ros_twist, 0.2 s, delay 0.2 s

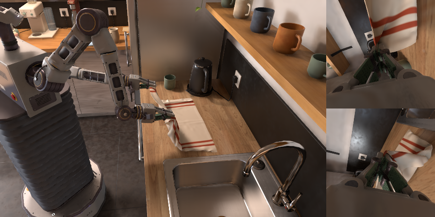R 362 -727 174, 78 -57 -26, -28 6 -96, 2. L 567 -440 135, 65 -74 -17, -12 13 -99, 2. Camera -359 -1255 898, 62 49 -61, 63 -78 1

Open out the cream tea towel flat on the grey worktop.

right_twist: {linear: {x: -0.104, y: 0.108, z: -0.119}, angular: {x: -0.30, y: 0.28, z: 0.10}}
right_gripper: {position: 0.000}
left_twist: {linear: {x: -0.068, y: 0.057, z: -0.109}, angular: {x: 0.05, y: 0.05, z: 0.16}}
left_gripper: {position: 0.000}
